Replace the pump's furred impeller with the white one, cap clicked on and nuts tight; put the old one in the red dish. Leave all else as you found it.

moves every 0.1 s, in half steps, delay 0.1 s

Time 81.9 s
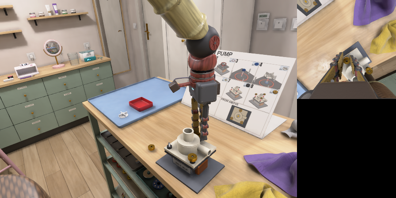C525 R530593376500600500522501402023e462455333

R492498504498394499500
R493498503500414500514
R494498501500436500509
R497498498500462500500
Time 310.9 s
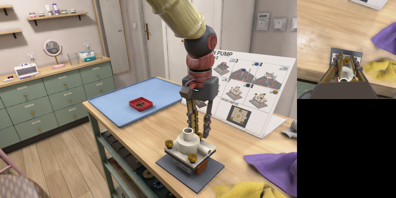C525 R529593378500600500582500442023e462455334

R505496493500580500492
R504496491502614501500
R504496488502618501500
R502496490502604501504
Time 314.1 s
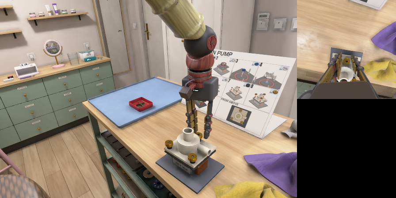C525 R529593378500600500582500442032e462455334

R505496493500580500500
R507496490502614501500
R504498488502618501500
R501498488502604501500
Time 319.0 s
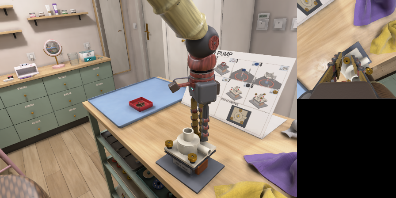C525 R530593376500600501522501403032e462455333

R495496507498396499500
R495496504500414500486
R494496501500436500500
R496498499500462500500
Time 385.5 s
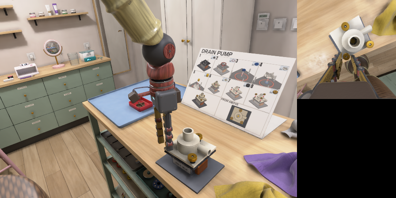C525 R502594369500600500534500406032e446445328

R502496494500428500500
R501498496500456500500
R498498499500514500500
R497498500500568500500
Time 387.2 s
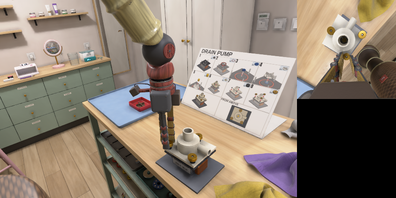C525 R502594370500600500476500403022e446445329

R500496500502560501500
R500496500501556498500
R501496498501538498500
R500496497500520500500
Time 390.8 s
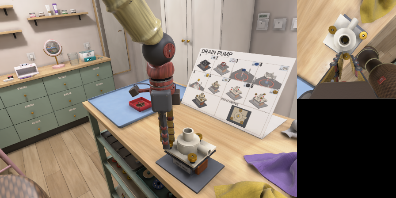C525 R502594370500600500479500402024e447445329

hold
R500498497500520500500
R501498498500538500500
R500498497500540500500
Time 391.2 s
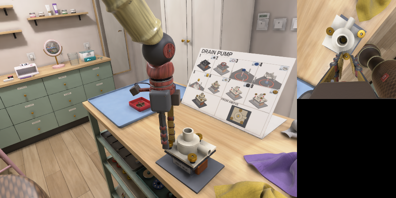C525 R502594370500600500473500404024e447445329

R500496497500530500500
R498496496502516501500
R497496498500506500500
hold
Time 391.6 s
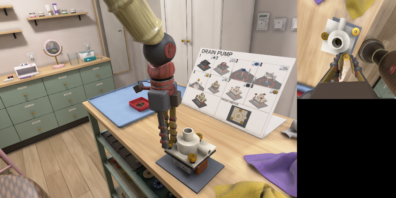C525 R502594371500600500452500412022e447445329

hold
hold
R497496498502498501514
R497496498502494501510
R497496498500484500500
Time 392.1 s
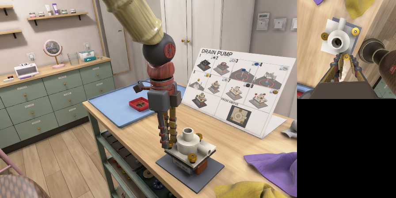C525 R502594371500600500452500412022e447445329

R495496497500468500500
R496496495500434500500
R500498493500404500500
R501498491498386499500
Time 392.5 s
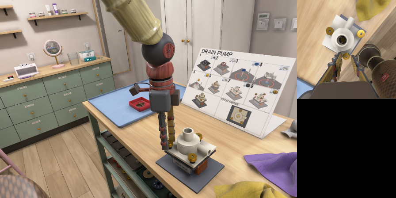C525 R502594370500600500473500404032e446445329

R501498491498386499500
R500496493500402500500
R501496496500420500478
R501496496500438500500
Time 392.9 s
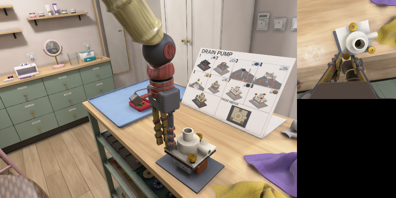C525 R502594369500600500552500415031e447445328

R502498497500462500500
R498498499500522500500
R497498500500578500500
R496498502500602500500
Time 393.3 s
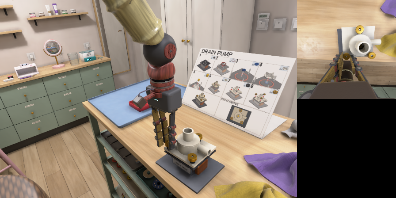C525 R502594369500600500559500419025e447445328

R499496502502596501500
R502496501503572500500
R503496500501550498500
R501496498500528500500
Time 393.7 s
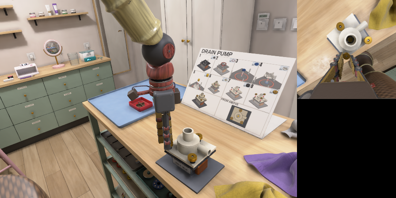C525 R502594370500600500508500400023e447445328

R501496498500514500500
hold
hold
R501496498500532500500
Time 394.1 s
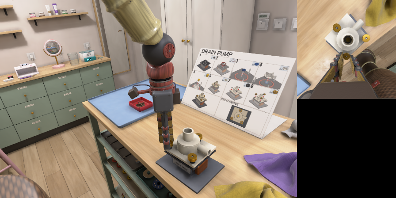C525 R502594370500600500496500400023e447445329

R501496498500560500500
R500496500502564501500
R500496497503548500500
R500496497501526498500
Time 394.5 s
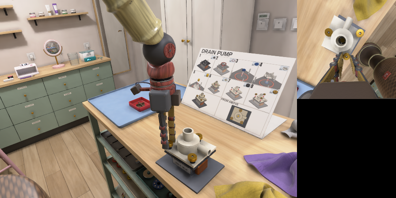C525 R502594371500600500467500405024e447445329

Re512500511
hold
hold
hold
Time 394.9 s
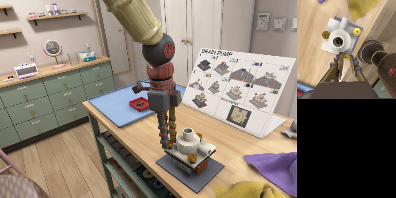C525 R502594371501600500457500410023e447444329

R498496496500498500515
R498496496500494500509
R498496496500484500500
R498496496500470500500
R497498493500438500500
R497498493500408500500
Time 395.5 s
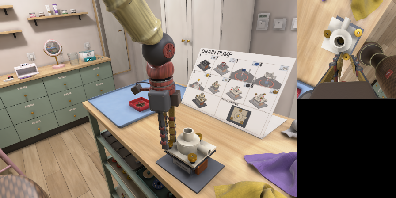C525 R502594370500600500466500406030e447444329

R500498493498392499500
R502496494498392499500
R502498494498406499500
R502498494500424500478
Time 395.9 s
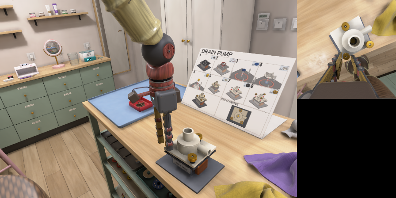C525 R502594370500600500524500403032e447444328

R502498494500442500500
R501496496500464500500
R498496499500520500500
R496496502500576500500
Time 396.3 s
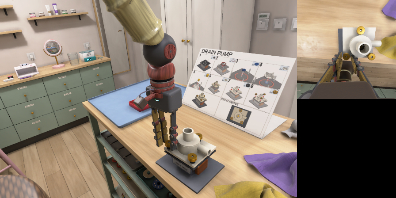C525 R502594369500600500568500427032e447444328

R496498502500610500500
R498498503502614501500
R499498502502600501500
R499496502502582501500
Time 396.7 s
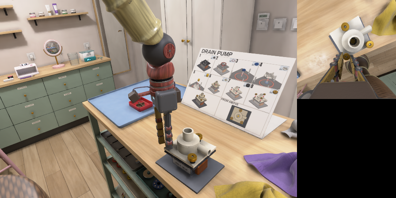C525 R502594370500600500513500401023e447444329

R500496500500564500500
R500496500500548500500
R500496497500528500500
hold
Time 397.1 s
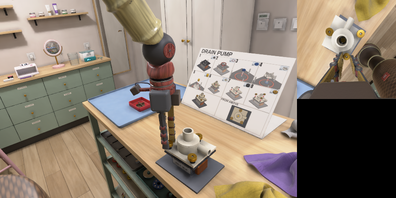C525 R502594371500600500468500405024e447445329

hold
hold
R500496497501520498500
R500496497503538500500
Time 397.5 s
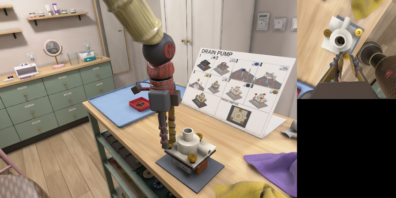C525 R502594371500600500463500407024e447445329

R500496497502540501500
R498496499500528500500
R498496499500516500500
R497496498500506500500
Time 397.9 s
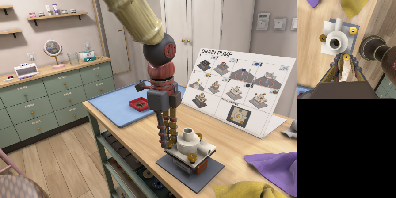C525 R502594371500600500443500418022e447445329

hold
hold
R498496496500500500514
R498496496500496500510
R498496496500486500500
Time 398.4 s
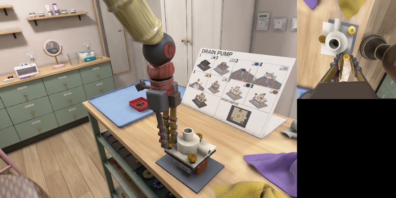C525 R502594371500600500441500420022e447445329

R498496496500468500500
R497496493500432500500
R496498492500396500500
R499498492498376499500
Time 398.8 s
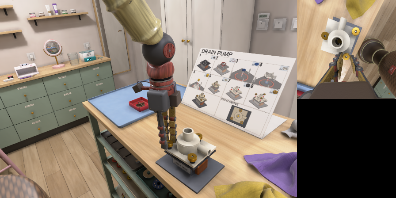C525 R502594370500600500461500408030e447444329

R501498491498374499500
R503496492498388499500
R502498494500404500478
R501498496500428500500
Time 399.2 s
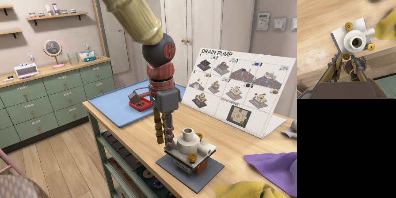C525 R502594369500600500542500409032e447444328

R501498496500458500500
R500496497500524500500
R497496500500584500500
R496496502500608500500
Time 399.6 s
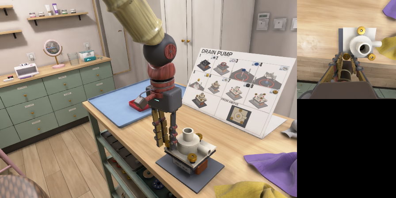C525 R502594369500600500564500423026e447444328

R498496503500600500500
R499496502502576501500
R502496501503552500500
R501498498503530500500
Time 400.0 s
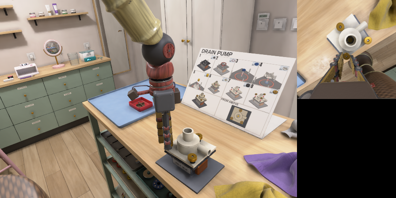C525 R502594370500600500503500400023e447445329

hold
R500498497500504500500
hold
hold
R498498499500532500500
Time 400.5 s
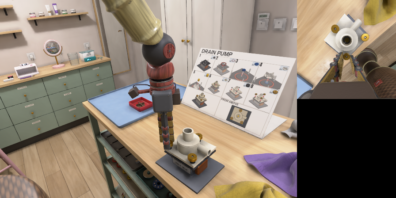C525 R502594370500600500491500400023e447445329

R500498500500558500500
R500498500500562500500
R498498499502548501500
R498496499502528501500
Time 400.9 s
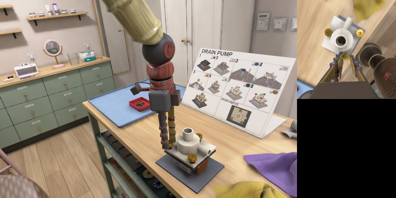C525 R502594371500600500463500407024e447445329

R500496497
hold
hold
R498496496500496500515
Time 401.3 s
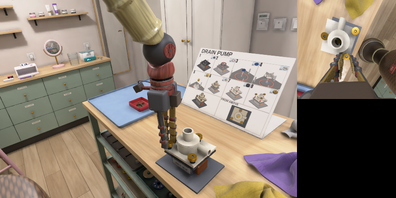C525 R502594371500600500451500413023e447445329

R498496496500492500509
R498496496500484500500
R498496496500468500500
R499498494501436498500
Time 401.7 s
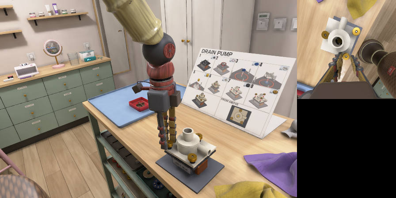C525 R502594370500600500458500409032e447445329

R500498493500404497500
R500498493498388499500
R500496493498388499500
R500496493500402500500
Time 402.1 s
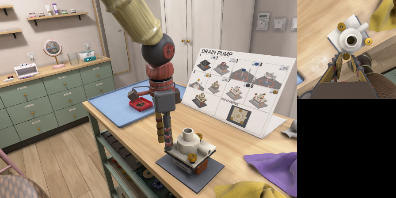C525 R502594370500600500522500402032e447445329

R502496494500418500478
R502496494500438500500
R501498496500464500500
R498498499500524500500
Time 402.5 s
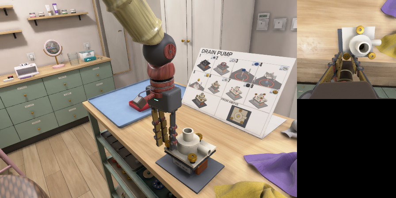C525 R502594369500600500568500427031e447444328

R496498502500584500500
R498496503500618500500
R498496503502620501500
R499496502502592501500
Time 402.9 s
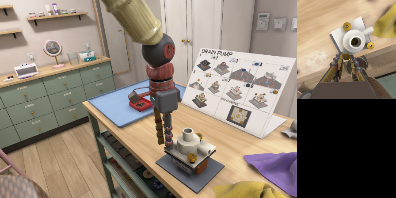C525 R502594370500600500518500402023e447445328

R500496500502558501500
R500496500502530501500
R500496497
hold
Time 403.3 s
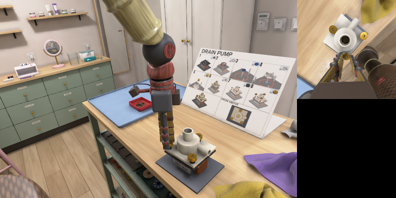C525 R502594370500600500483500401024e447445329

hold
R500496497501504498514
R500496497501504498509e510500510
R500496497500502500500e510500507
Re508502506
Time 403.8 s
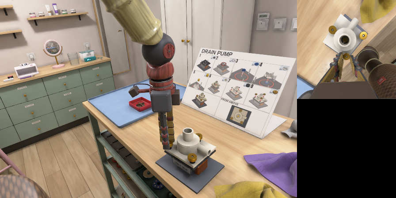C525 R502594370500600500482500402024e447444329

hold
hold
hold
hold
R499480494500496500537
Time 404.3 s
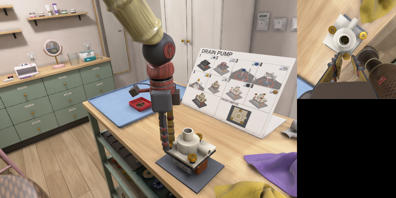C525 R502594370500600500482500402033e447444329

R497462490500490500500
R497440483501478498500
R494428474500468500500
R493418468500460500500
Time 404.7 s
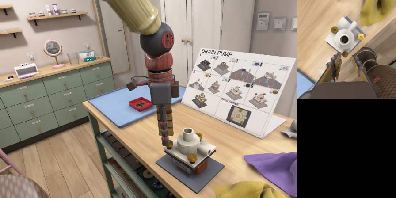C525 R501586368500600500492500400041e443441326

R492418465500456500500
R492418465498452499500
R492420465497452500500
R494424467497452500500
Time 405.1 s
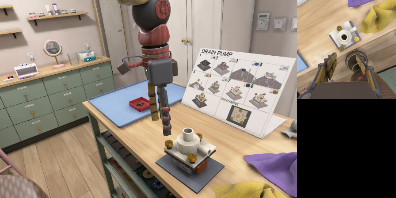C525 R500569362501600501523501403070e433434317

R494430467499456502500
R495444472499464502500
R497460481499476502500
R497480490497486500500
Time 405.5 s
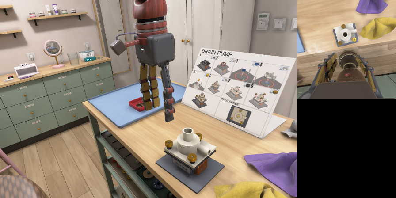C525 R499557356500600501549501413070e425429310

hold
R500498497
hold
hold
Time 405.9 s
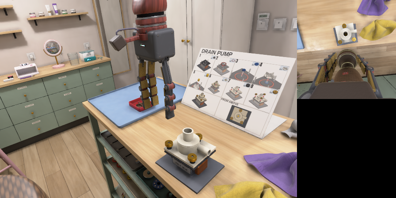C525 R499556356500600500553500415070e424429309

hold
hold
R498498499
hold
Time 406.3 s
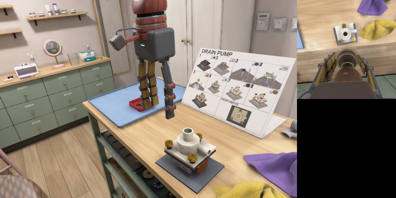C525 R499556355500600500553500415070e424429309

hold
hold
hold
hold
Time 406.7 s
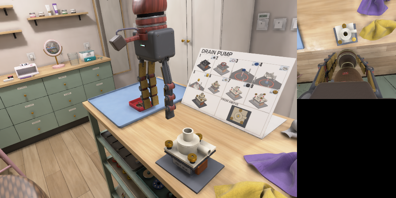C525 R499556356500600500553500415070e424429309

done
